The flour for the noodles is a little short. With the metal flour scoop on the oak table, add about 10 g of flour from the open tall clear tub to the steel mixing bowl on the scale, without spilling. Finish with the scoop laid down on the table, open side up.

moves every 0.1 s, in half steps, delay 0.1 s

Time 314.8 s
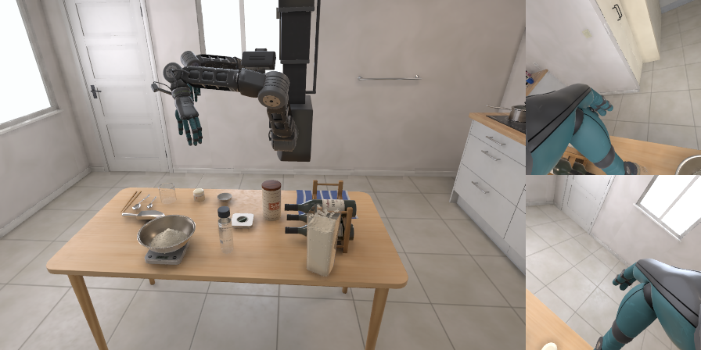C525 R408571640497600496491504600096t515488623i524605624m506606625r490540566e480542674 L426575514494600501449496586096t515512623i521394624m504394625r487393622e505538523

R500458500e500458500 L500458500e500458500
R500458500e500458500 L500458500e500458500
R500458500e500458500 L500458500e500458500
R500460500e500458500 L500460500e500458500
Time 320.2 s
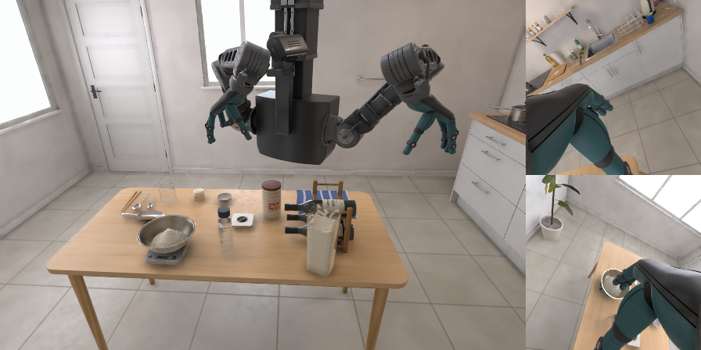C525 R470563460520598492409522535096t515488623i524605624m506606625r490540566e461526542 L595561427497600495401496487096t515512623i521394624m504394625r487393622e619523503

R488538489491516456500e442504509
R490540490492520452500e435508511
R493538490492524447500e428512513
R493536490492530444500e423516519
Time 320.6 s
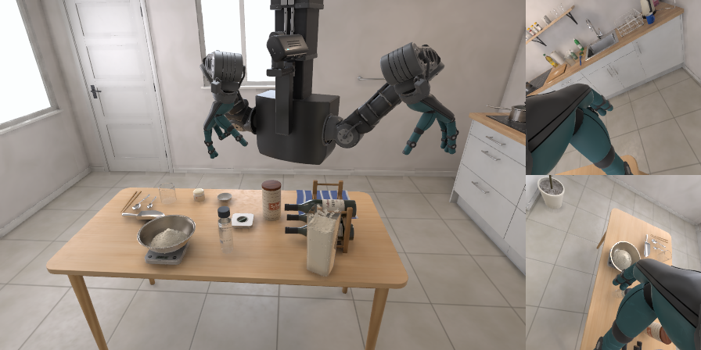C525 R470570457548586482425550543096t515488623i524605624m506606625r490540566e449527544 L595561427497600495401496487096t515512623i521394624m504394625r487393622e619523503

R491532489495536438500e419520523
R490524490496542434500e416524526
R485518489500550429500e411530532
R477512490504556425500e411536537
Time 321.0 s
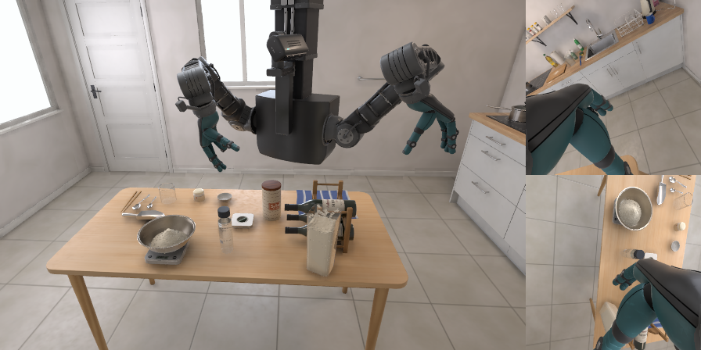C525 R469575454573558463468577556096t515488623i524605624m506606625r490540566e432532549 L595561427497600495401496487096t515512623i521394624m504394625r487393622e619523503

R466506487508560420500e410540542
R453502486512564419500e410548547
R436500487521568416500e413552556
R419502488526572413500e416558561
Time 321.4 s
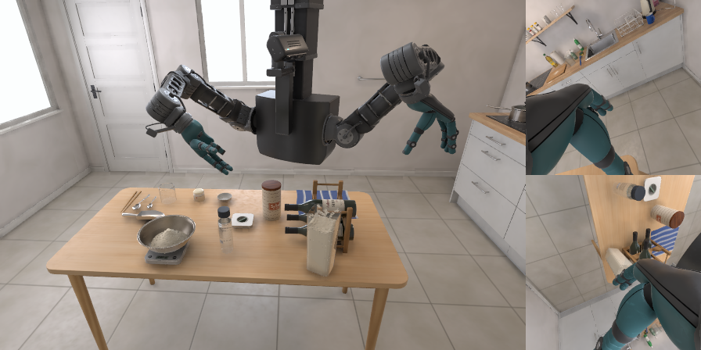C525 R461574450571520432537571560096t515488623i524605624m506606625r490540566e414541559 L595561427497600495401496487096t515512623i521394624m504394625r487393622e619523503

R402510491532574410500e421562568
R387522499537574407500e428566575
R373538508546572403500e436568577
R363554518549570400500e444570584
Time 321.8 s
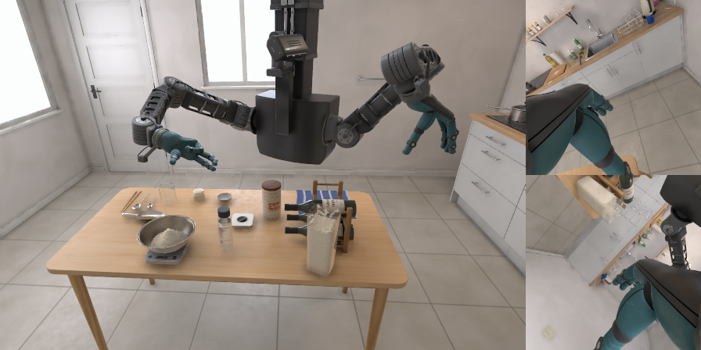C525 R439576447534505406593513535096t515488623i524605624m506606625r490540566e399554573 L595561427497600495401496487096t515512623i521394624m504394625r487393622e619523503

R360572531551570400500
R362590544554568397500
R370602555556568399500
R389606561556566407500
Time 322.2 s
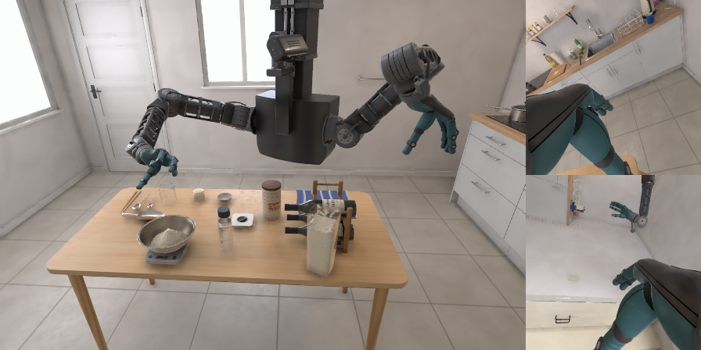C525 R408593454499532405580443480096t515488623i524605624m506606625r490540566e391569592 L595561427497600495401496487096t515512623i521394624m504394625r487393622e619523503

R413602567554558422500e492546582
R432598571551550436500e499536572
R441594576550544451500e502532565
R432594585551538468500e507528563
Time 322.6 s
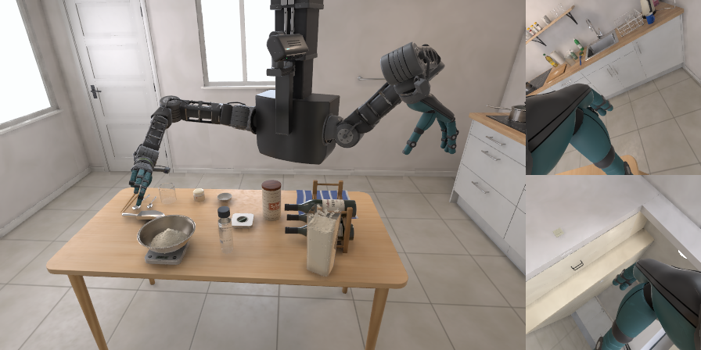C525 R390615468492568427525430433096t515488623i524605624m506606625r490540566e390577608 L595561427497600495401496487096t515512623i521394624m504394625r487393622e619523503

R420592595550532484500e508530559
R404590607551528495500e512526560
R398584619551522504500e512524555
R400578628551516507500
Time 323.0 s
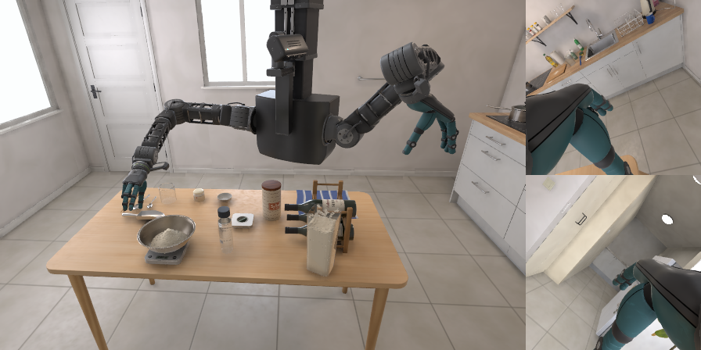C525 R373635490487590458501457410096t515488623i524605624m506606625r490540566e392582620 L595561427497600495401496487096t515512623i521394624m504394625r487393622e619523503

R409570634550512505500
R425564635545510501500
R440554633542506498500
R454548629539504496500
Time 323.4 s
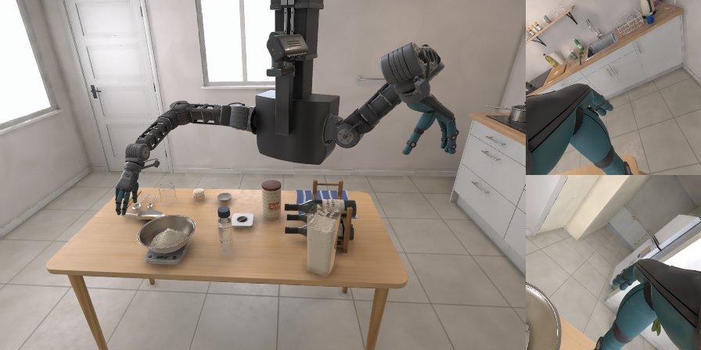C525 R356650518482598490494489401096t515488623i524605624m506606625r490540566e396586630 L595561427497600495401496487096t515512623i521394624m504394625r487393622e619523503

R466540622537500493500
R475532613532500492500
R483524601528498490500
R491520590522498491500
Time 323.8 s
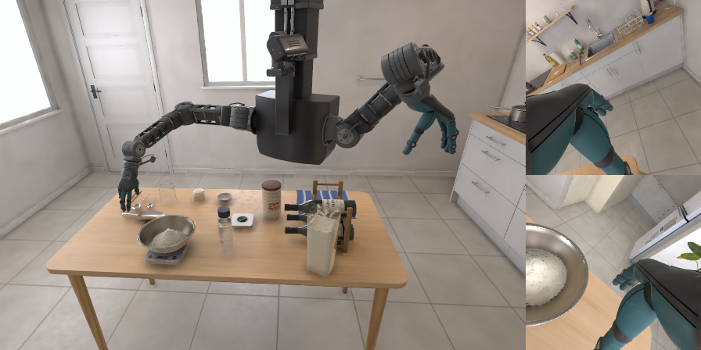C525 R349658546488598516494516401096t515488623i524605624m506606625r490540566e399589637 L595561427497600495401496487096t515512623i521394624m504394625r487393622e619523503

R494516577518498489500
R497512565517498491500
R499508551512498492500
R500504538508498494500
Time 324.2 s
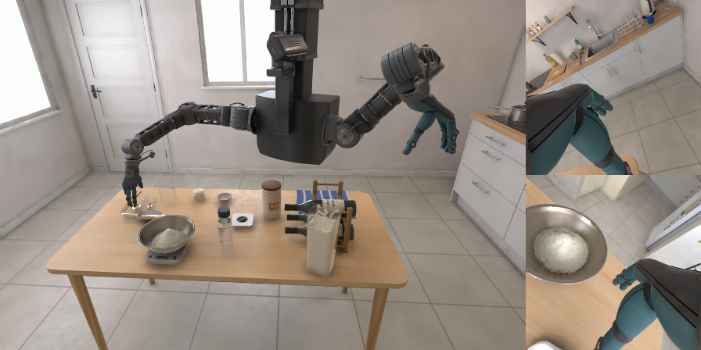C525 R348661559493596526497526403096t515488623i524605624m506606625r490540566e402590641 L595561427497600495401496487096t515512623i521394624m504394625r487393622e619523503

R501504525
R500502511504500498500
R500500503
hold
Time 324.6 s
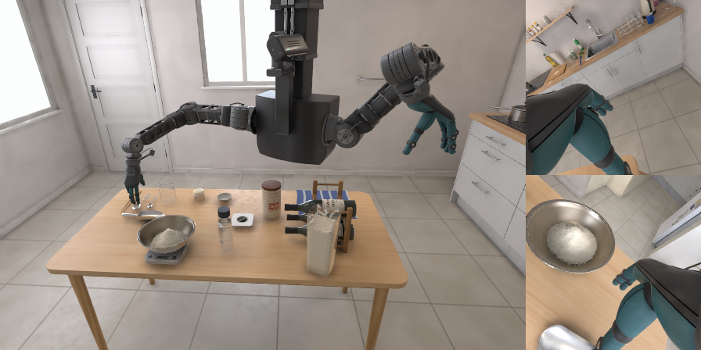C525 R349662564496595529498529404096t515488623i524605624m506606625r490540566e402590642 L595561427497600495401496487096t515512623i521394624m504394625r487393622e619523503

R500500500
hold
R499504501t500502501i500499501m500498500
R492510506
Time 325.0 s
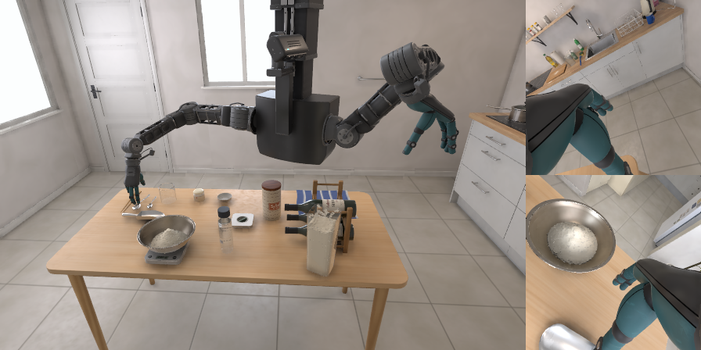C525 R349662564495595530498530404096t515488623i524606624m506606625r490540566e402590642 L595561427497600495401496487096t515512623i521394624m504394625r487393622e619523503

R485520513t500504501i500494501m500495500
R475532521t500505501m500495500
R466542528t500507501i500491500m500489500
R460552534t500506500m500495500
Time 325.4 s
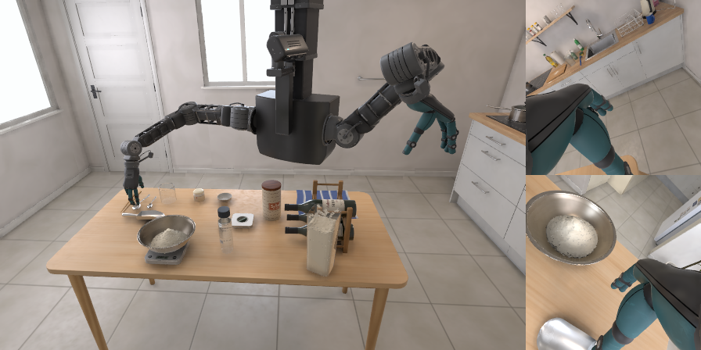C525 R344668568496595530498530405089t515494625i523596627m506599625r490540566e401589641 L595561427497600495401496487096t515512623i521394624m504394625r487393622e619523503

R458556537t500512500i500496498m500488500
R456558538499500499500t500511500i500494499m500495500
R455558537t500511500i500490500m500488500
R455558537t500511500i500488500m500489500
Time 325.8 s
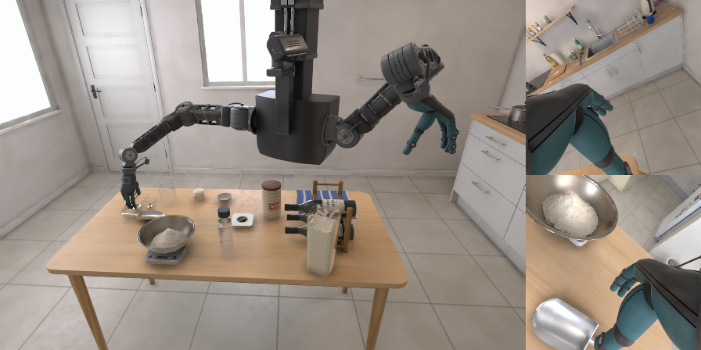C525 R335679576496596529498529404066t515507625i523587626m506589625r490540566e398589635 L595561427497600495401496487096t515512623i521394624m504394625r487393622e619523503

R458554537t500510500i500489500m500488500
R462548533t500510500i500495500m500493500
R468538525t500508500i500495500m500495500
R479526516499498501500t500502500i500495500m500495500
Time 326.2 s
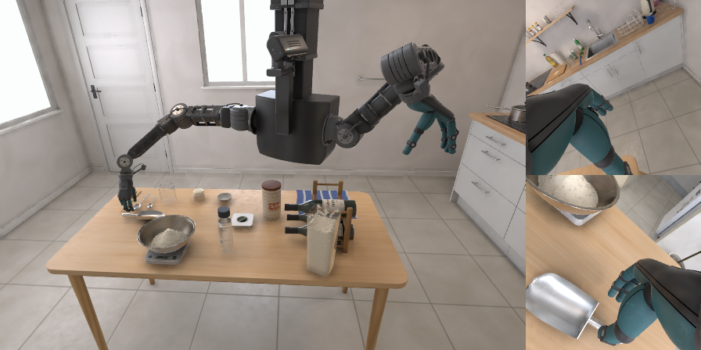C525 R327689582496596529498529404044t515518625i523577626m506577625r490540566e394590626 L595561427497600495401496487096t515512623i521394624m504394625r487393622e619523503

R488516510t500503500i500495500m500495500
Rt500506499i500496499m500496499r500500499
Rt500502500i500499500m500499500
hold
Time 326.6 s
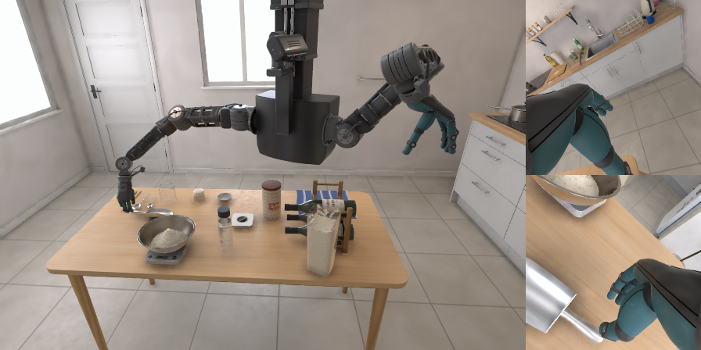C525 R325691583495596529498529404034t515523624i523572625m506572625r490540566e394591624 L595561427497600495401496487096t515512623i521394624m504394625r487393622e619523503

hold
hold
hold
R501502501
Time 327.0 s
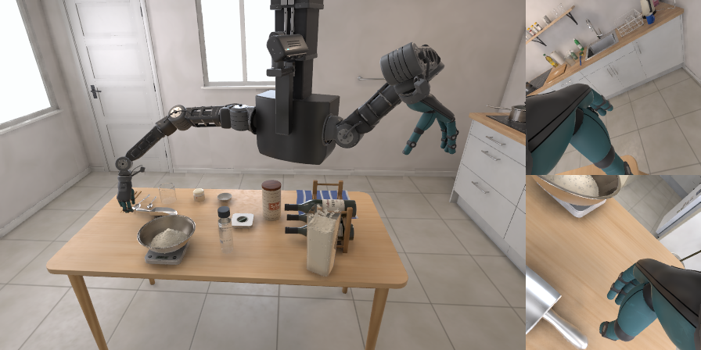C525 R325691583495596529498529404036t515522625i523573626m506573625r490540566e394591624 L595561427497600495401496487096t515512623i521394624m504394625r487393622e619523503

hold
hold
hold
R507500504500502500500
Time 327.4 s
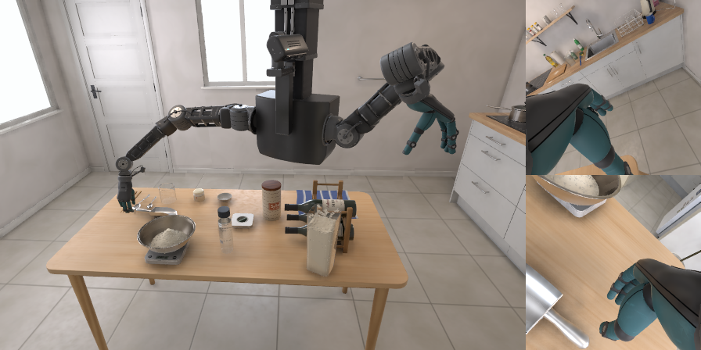C525 R325691583495596529498529404036t515522625i523573626m506573625r490540566e394591624 L595561427497600495401496487096t515512623i521394624m504394625r487393622e619523503

R516500509500504500500
R528502517500506500500
R538504524500506500500
R543504527500508500500
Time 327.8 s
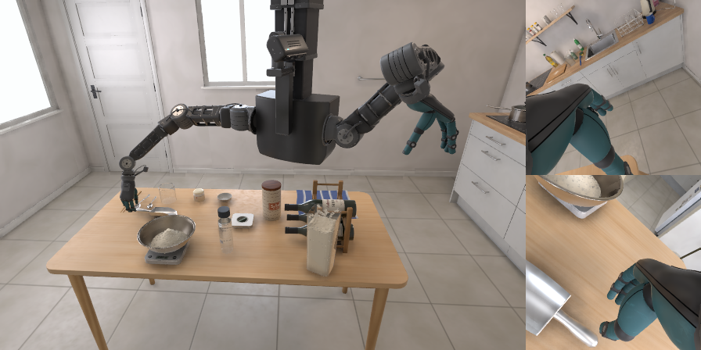C525 R330692587496596529495529404036t515522625i523573626m506573625r490540566e396590631 L595561427497600495401496487096t515512623i521394624m504394625r487393622e619523503

R542502525500508500500
R532502519500506500500
R520502513500504500500
R510500507
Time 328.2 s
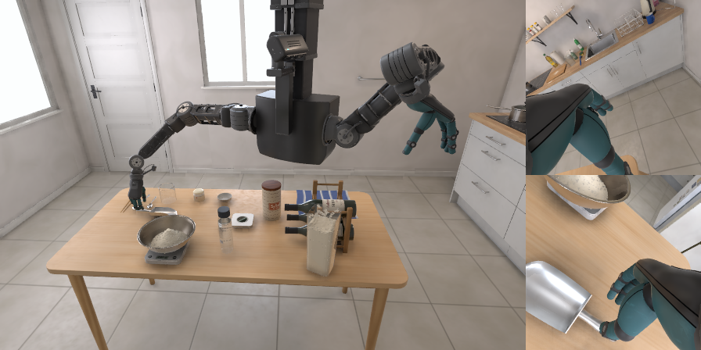C525 R337692591497596529491529405036t515522625i523573626m506573625r490540566e401590640 L595561427497600495401496487096t515512623i521394624m504394625r487393622e619523503

R504500501
hold
hold
R499508504
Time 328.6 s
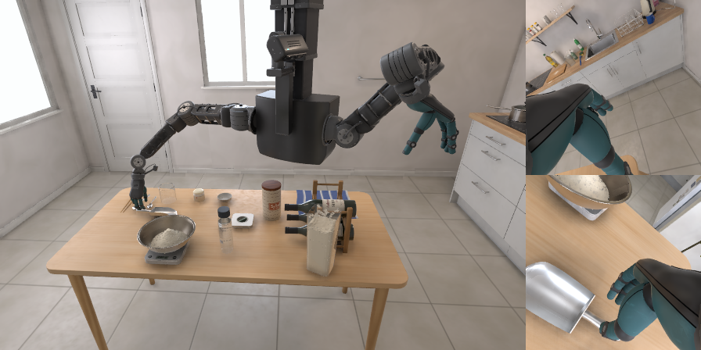C525 R338693591497596529490529405036t515522625i523573626m506573625r490540566e401590640 L595561427497600495401496487096t515512623i521394624m504394625r487393622e619523503

R499518507
R499532510
R500542511
R499544513
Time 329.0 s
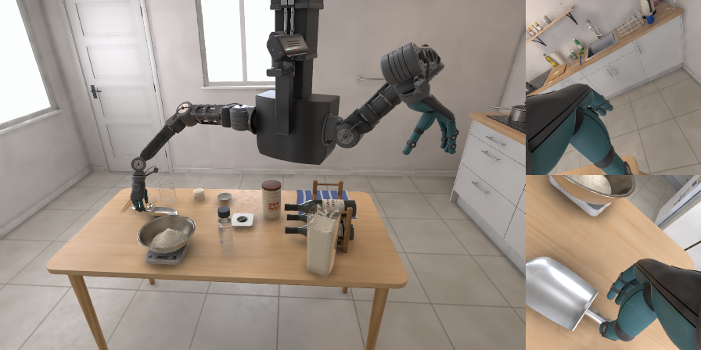C525 R337699593497596529490529405036t515522625i523573626m506573625r490540566e399590637 L595561427497600495401496487096t515512623i521394624m504394625r487393622e619523503

R499540513
R499534513
R499530510
R499524507
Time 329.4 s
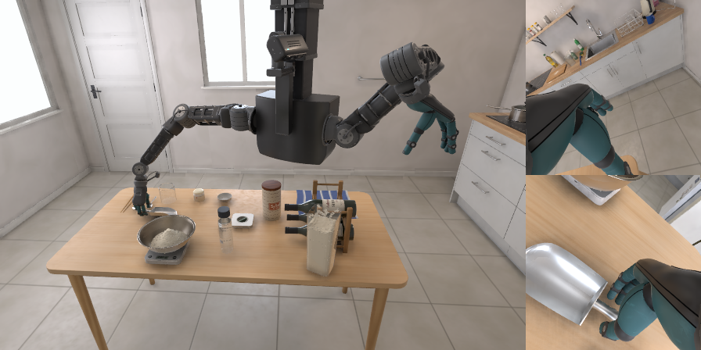C525 R337706595497596529490529405036t515522625i523573626m506573625r490540566e397591632 L595561427497600495401496487096t515512623i521394624m504394625r487393622e619523503

R500516506
hold
hold
R501502501501500499500t500505500i500495500m500495500
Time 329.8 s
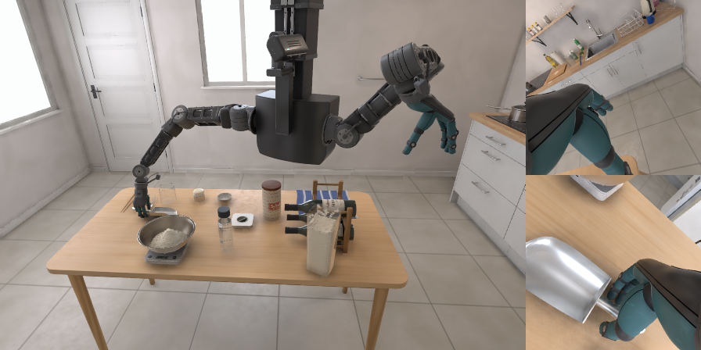C525 R337707596497596529490529405036t515522625i523572625m506573625r490540566e396592631 L595561427497600495401496487096t515512623i521394624m504394625r487393622e619523503

hold
Rt500505500i500495500m500495500
Rt500505500i500495500m500495500
R500500500t500505500i500495500m500495500
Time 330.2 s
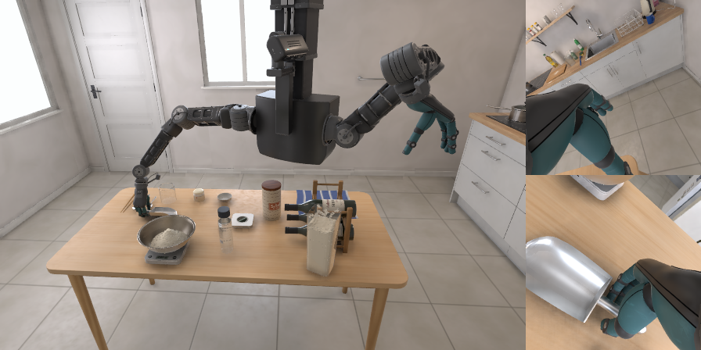C525 R337708596498595530490529405025t515527625i523566626m506567625r490540566e396592630 L595561427497600495401496487096t515512623i521394624m504394625r487393622e619523503

Rt500505500i500495500m500495500
Rt500505500i500494500m500495500
Rt500505500i500494500m500495500
Rt499505500i500494500m500495500
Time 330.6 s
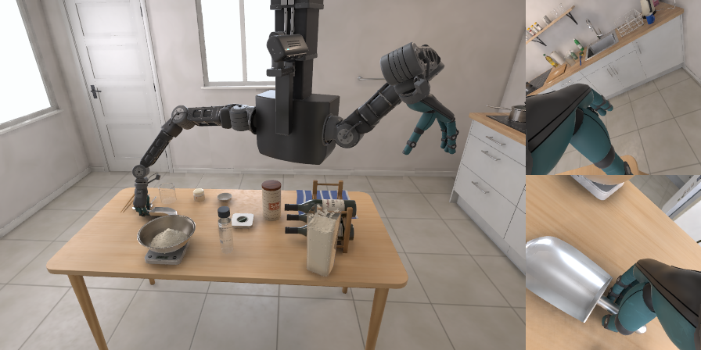C525 R337708596498595530490529405012t516533625i524560626m506561626r490540566e396592630 L595561427497600495401496487096t515512623i521394624m504394625r487393622e619523503

Rt499505500i500494500m500495500
Rt500500499i500499500m500494500
Rt500503499i500497499m500499499
Rt501516494i498491496m500495496r500500499
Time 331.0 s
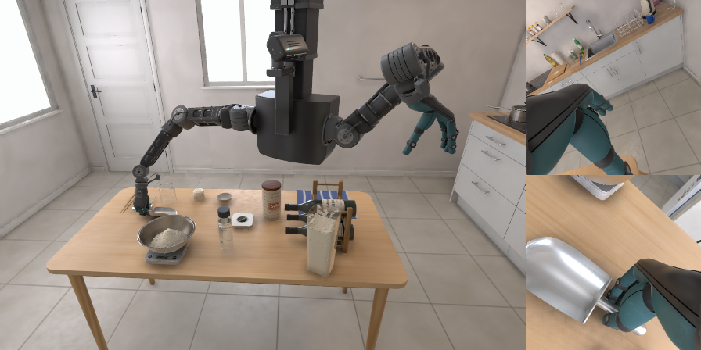C525 R337708596498595530490529405008t515534625i524557626m506556626r490540566e396592630 L595561427497600495401496487096t515512623i521394624m504394625r487393622e619523503

Rt503528489i497486494m500490494r500500497
Rt504533484i496482492m499486492
R500496500t503523488r500500497
R500490500t503523488m499492496r500500497
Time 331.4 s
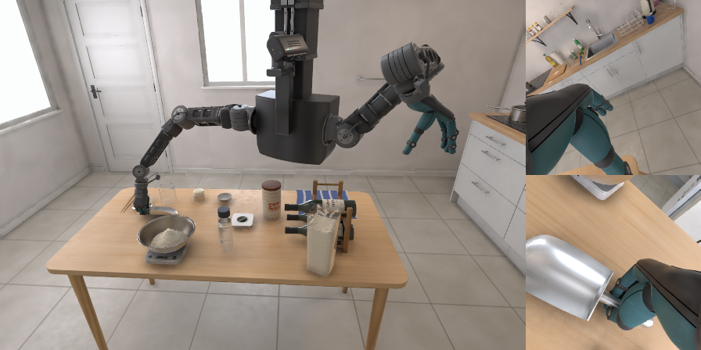C525 R337708596497595530490529405000t516546621i522553624m505549621r490541562e396592631 L595561427497600495401496487096t515512623i521394624m504394625r487393622e619523503

R500478497i498486494
R501468493499498501500t503523488r500501497
R502454486500494503500i498485494r500501497
R506442479502488504500
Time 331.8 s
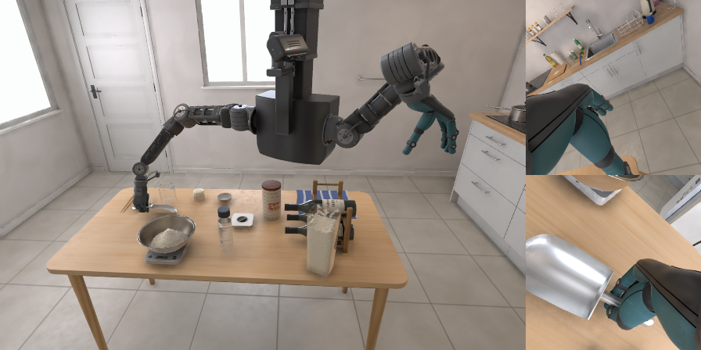C525 R338702595496595529492529405000t516546621i522554625m505548621r490542559e399590636 L595561427497600495401496487096t515512623i521394624m504394625r487393622e619523503

R510428468502484507500m500493496r500501497e523484543
R514420461502480510500e524482542
R518418451503476511500r500501498e518484533
R519420444505472513500m501496497
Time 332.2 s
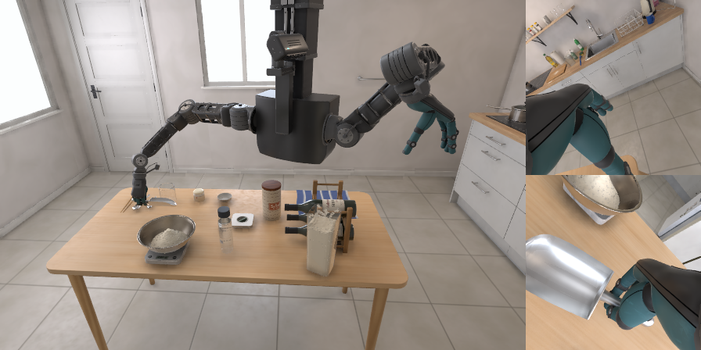C525 R341684585484594530505531405000t516546621i523554625m504546620r490543556e403587644 L595561427497600495401496487096t515512623i521394624m504394625r487393622e619523503

R522426438505470515500t503523488m502496498
R523434437505468515500
R526448434503466514500t502523488
R524456433503466514500i497483493m499495497
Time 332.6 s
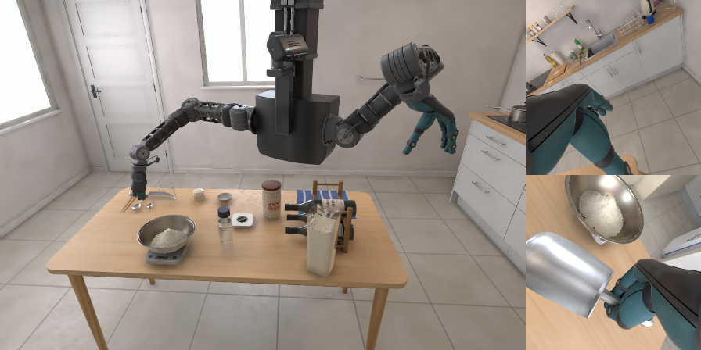C525 R344673574469591527521535408000t517547621i523554625m506547621r490543556e405586646 L595561427497600495401496487096t515512623i521394624m504394625r487393622e619523503

R526462431505466515500
R526464431505464515500
R526468431505464515500
R524468433503464517500
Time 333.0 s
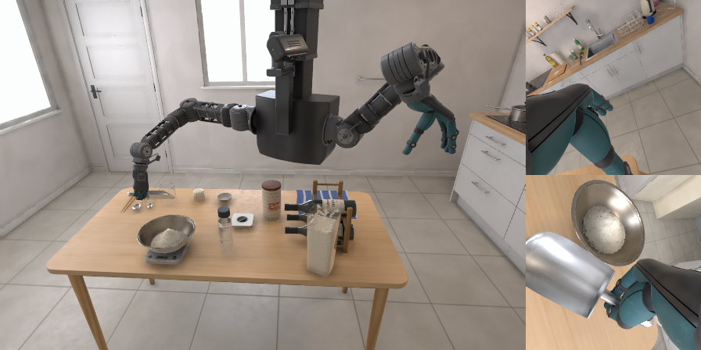C525 R349665560453586521538541417000t516547621i522554625m505546620r490543556e403586642 L595561427497600495401496487096t515512623i521394624m504394625r487393622e619523503

R526468431503464517500
R526468434505466515500
R523470437503468514500
R520472443503472514500
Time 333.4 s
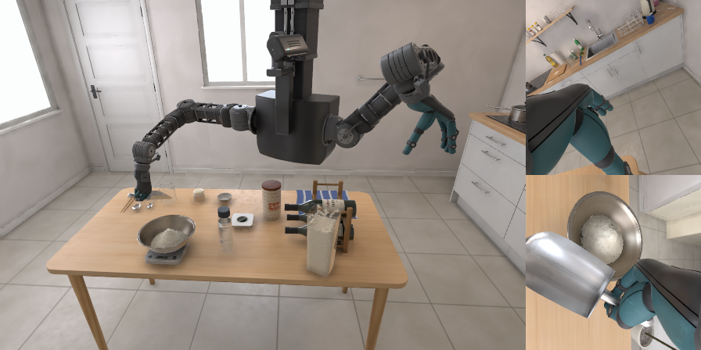C525 R354658545439579509552548429000t516547621i522554625m504546620r490543556e399586637 L595561427497600495401496487096t515512623i521394624m504394625r487393622e619523503

R517478455503476511500m501496498
R513482463503480508500
R509488476502486507500
R506490481502490504500t501523487m499495497
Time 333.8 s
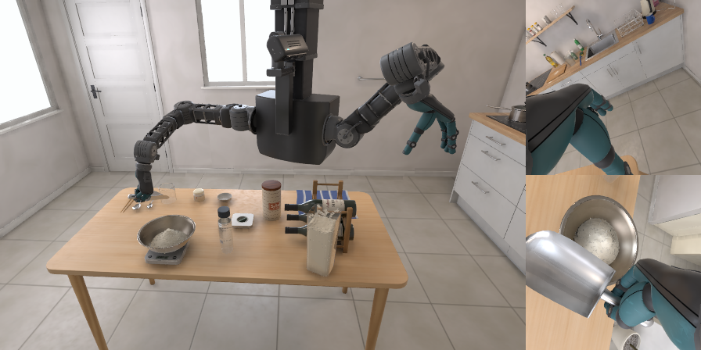C525 R357654537433574502558553438000t517547621i522554625m506546621r490543556e397586633 L595561427497600495401496487096t515512623i521394624m504394625r487393622e619523503

Rt502523488
hold
Rt503523488m500496498
hold
hold
